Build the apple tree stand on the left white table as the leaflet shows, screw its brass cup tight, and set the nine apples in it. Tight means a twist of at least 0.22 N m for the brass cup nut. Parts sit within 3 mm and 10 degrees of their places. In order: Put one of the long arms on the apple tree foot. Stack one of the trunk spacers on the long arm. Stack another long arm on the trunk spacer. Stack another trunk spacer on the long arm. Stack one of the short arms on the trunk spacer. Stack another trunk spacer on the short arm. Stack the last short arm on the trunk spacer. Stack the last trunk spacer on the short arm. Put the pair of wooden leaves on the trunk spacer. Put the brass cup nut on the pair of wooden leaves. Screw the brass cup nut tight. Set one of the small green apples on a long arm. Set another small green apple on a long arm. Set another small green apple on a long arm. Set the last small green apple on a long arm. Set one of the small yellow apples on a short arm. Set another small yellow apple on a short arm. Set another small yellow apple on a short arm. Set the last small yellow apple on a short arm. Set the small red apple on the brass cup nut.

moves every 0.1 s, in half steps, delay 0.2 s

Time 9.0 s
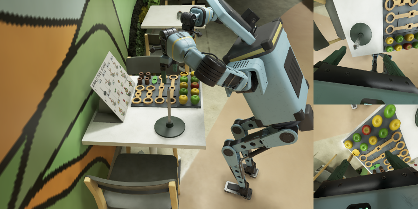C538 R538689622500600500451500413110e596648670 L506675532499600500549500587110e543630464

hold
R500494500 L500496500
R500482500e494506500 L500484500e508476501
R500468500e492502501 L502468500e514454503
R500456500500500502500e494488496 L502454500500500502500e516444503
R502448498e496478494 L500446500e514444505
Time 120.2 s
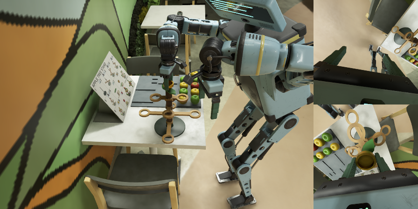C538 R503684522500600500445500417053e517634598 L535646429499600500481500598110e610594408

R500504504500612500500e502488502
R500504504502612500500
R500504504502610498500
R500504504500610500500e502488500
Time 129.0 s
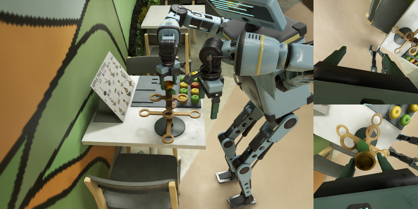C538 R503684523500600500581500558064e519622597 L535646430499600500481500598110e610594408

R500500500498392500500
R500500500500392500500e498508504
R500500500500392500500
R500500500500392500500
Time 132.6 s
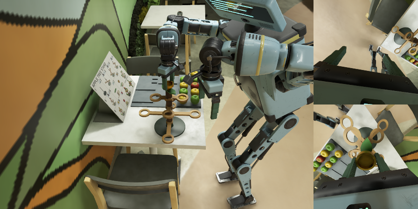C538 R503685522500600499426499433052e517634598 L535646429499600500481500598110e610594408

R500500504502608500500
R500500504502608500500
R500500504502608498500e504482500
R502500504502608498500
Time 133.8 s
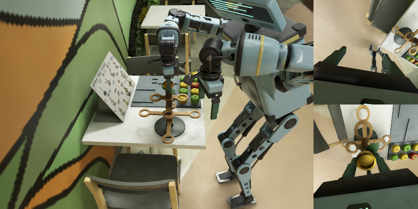C538 R503685522499600500518500598052e518625597 L535646429499600500481500598110e610594408

R502500502500600500500
R502500502500560500500
R502500502500520500500
hold
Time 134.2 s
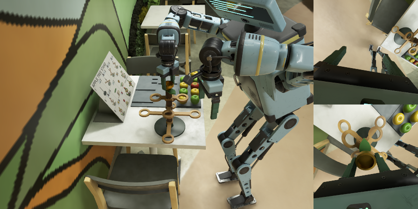C538 R503685522500600500581500559052e519622597 L535646430499600500481500598110e610594408

hold
R502500502500500500512
hold
hold
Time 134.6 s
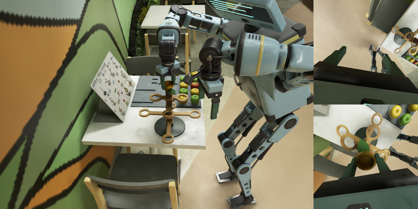C538 R503685522500600500583500556052e519622597 L535646430499600500481500598110e610594408

hold
R500500498500492500500
R500498500500454500500
R500500500500412500500
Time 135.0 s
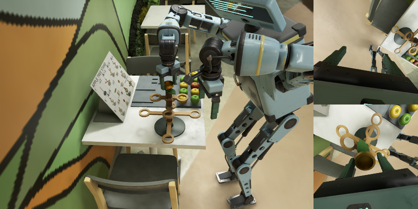C538 R503685523500600500583500556064e519622597 L535646430499600500481500598110e610594408

R500500500500396498500
R500500500500394498500e496514498
R500500500500392500500
R500500500498392500500
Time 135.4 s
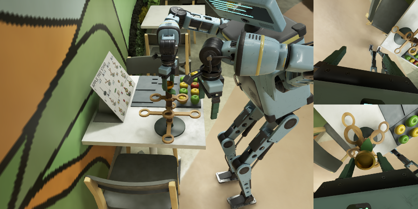C538 R503684523501600500532500595064e518626597 L535646430499600500481500598110e610594408

R500502500500392500500
R500500500500392500500
R500500498500392500500e498510498
R500500500500392500500
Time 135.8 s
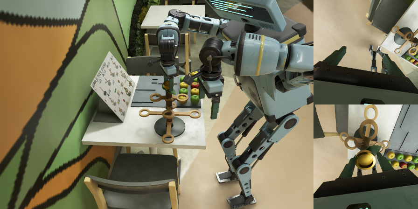C538 R503685523500600500451500587064e517629598 L535646430499600500481500598110e610594408

R500500500498392500500
R500502500498392500500
R500500500500392500500e498508498
R500500500500392500500
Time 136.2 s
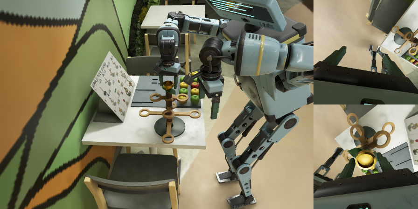C538 R503685523500600500403500523064e517632598 L535646430499600500481500598110e610594408

R500500500500392500500
R500498500500394500500
R500500500500394500500e500504498
R500500500500392500500
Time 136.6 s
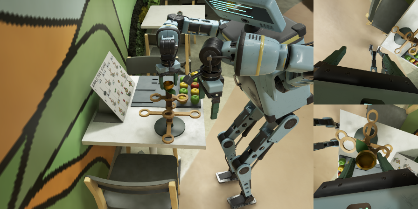C538 R503684523500600500412500453064e517634598 L535646430499600500481500598110e610594408

R500500500500392500500
R500502500500392498500
R500498498500392500500
R500500500500400500500
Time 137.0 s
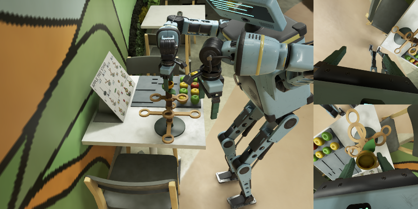C538 R503685523500600500485500401064e516636598 L535646430499600500481500598110e610594408

R500502500500438500500
R500500500
hold
R500500500500500500460
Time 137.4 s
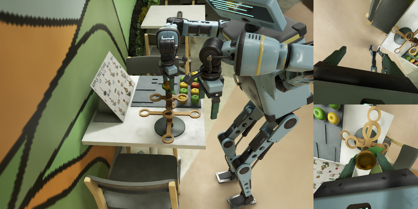C538 R503685523500600500542500409064e516637598 L535646430499600500481500598110e610594408

R500500500500500500460
R500500500500500500460
R500500500500500500490
R500500500500508500490
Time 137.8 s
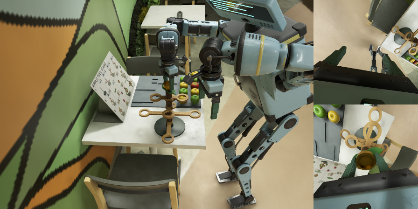C538 R503684523500600500543500410053e516637598 L535646430499600500481500598110e610594408

R500500500500546500490e500492500
R500500500502586500500
R500500500502604500500
R498500502502608500500
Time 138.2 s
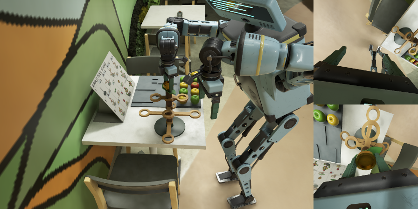C538 R503684522500600500519500402053e516636598 L535646430499600500481500598110e610595408

R498500502502608500500e502488498
R498500502502608500500
R500500502502608500500
R500500504502608500500
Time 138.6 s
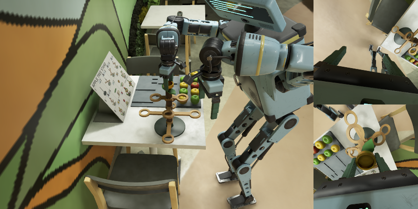C538 R503684522500600499441499419053e516634598 L535646429499600500481500598110e610594408

R500500504502608500500e502486500
R500500504502608500500
R500500504502608498500
R500500504502608498500e504482498
